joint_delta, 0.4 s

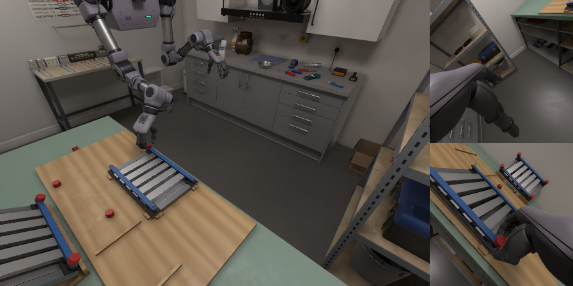R joints 20 -4 64 -40 -78 83, 539 -334 69, 0 0 -100, 25 -97 0, 33, tips 14 24 124, 23 72 125, 5 71 125, -11 40 62, -27 38 56. L joints -5 -4 131 -3 -89 -2, 410 260 214, 0 0 -100, -100 0 0, 96, tips 15 12 123, 26 -105 124, 5 -106 125, -16 -106 122, -40 -102 103. Torso joints 655. Base. Camera 1247 -706 634, -52 61 -60, 75 66 2

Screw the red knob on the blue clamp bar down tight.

R394560677728687008499t501500500i500498500m500499500r500500503l500500502 L500501500500501500500 B500500500
